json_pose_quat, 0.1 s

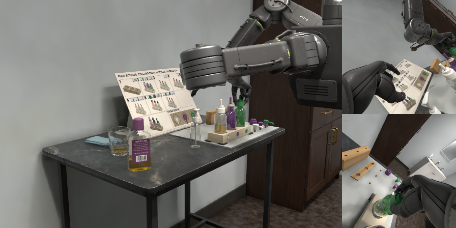R 443 -131 141, -2 -2 -100, -14 -99 2, 25, tips 13 19 104, 20 56 105, 5 58 105, -9 36 47, -19 35 43. L 474 141 222, 48 -43 -77, -57 52 -64, 25, tips 6 -21 104, 17 -79 105, 5 -37 53, -9 -36 47, -17 -35 42. Base. Camera -310 1153 397, 65 -73 -20, -75 -66 -1
{"right": {"position": [0.443, -0.131, 0.141], "rotation": [0.011, 0.998, -0.069, -0.008], "gripper": 0.025, "thumb": [0.013, 0.019, 0.104], "index": [0.020, 0.056, 0.105], "middle": [0.005, 0.058, 0.105], "ring": [-0.009, 0.036, 0.047], "little": [-0.019, 0.035, 0.043]}, "left": {"position": [0.474, 0.141, 0.222], "rotation": [0.140, -0.381, 0.859, -0.312], "gripper": 0.025, "thumb": [0.006, -0.021, 0.104], "index": [0.017, -0.079, 0.105], "middle": [0.005, -0.037, 0.053], "ring": [-0.009, -0.036, 0.047], "little": [-0.017, -0.035, 0.042]}, "base": [0.000, 0.000, 0.000]}

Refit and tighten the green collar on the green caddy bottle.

{"right": {"position": [0.442, -0.131, 0.139], "rotation": [0.011, 0.998, -0.069, -0.009], "gripper": 0.011, "thumb": [0.012, 0.029, 0.102], "index": [0.019, 0.054, 0.105], "middle": [0.006, 0.051, 0.103], "little": [-0.018, 0.035, 0.043]}, "left": {"index": [0.017, -0.078, 0.105], "ring": [-0.009, -0.035, 0.047], "little": [-0.018, -0.035, 0.042]}}
